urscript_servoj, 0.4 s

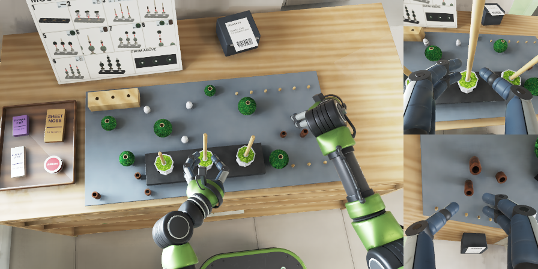R joints -13 8 87 -36 -70 -92, 602 -154 91, 29 15 -94, -45 89 1, 36, tips 0 -27 145, 12 26 147, -12 26 147. L joints 9 -25 115 64 -63 34, 476 161 165, 85 -11 -52, -12 -99 1, 28, tips 0 23 146, 12 -22 147, -12 -22 146. Torso joints 716. Camera 230 193 1082, 33 -3 -94, -11 -99 -1
servoj([-0.2202, 0.1408, 1.5123, -0.6344, -1.2206, -1.6053]) # right
rq_move(182) # right
set_thumb([0.000, -0.027, 0.145]) # right
set_index([0.012, 0.026, 0.147]) # right
set_middle([-0.012, 0.026, 0.147]) # right
servoj([0.1558, -0.4404, 2.0000, 1.1195, -1.0938, 0.5877]) # left
rq_move(199) # left
set_thumb([0.000, 0.023, 0.146]) # left
set_index([0.012, -0.022, 0.147]) # left
set_middle([-0.012, -0.022, 0.146]) # left
set_torso([0.716])

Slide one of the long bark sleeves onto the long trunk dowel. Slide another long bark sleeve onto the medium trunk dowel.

servoj([-0.2344, 0.1926, 1.4471, -0.6543, -1.2801, -1.6252]) # right
set_index([0.012, 0.025, 0.147]) # right
set_middle([-0.012, 0.025, 0.147]) # right
servoj([0.4151, -0.2767, 2.0370, 1.0973, -1.5695, 0.6437]) # left
rq_move(184) # left
set_thumb([0.000, 0.027, 0.146]) # left
set_index([0.012, -0.026, 0.147]) # left
set_middle([-0.012, -0.026, 0.146]) # left
